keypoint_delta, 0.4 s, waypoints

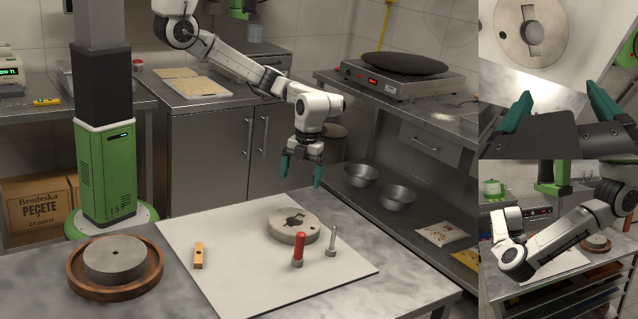R 226 654 1273, -1 100 -1, -87 0 48, 94. Base. Camera 782, 3 43 90, 100 -7 0

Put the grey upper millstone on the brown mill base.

R451548434486501482517501525 B500500500
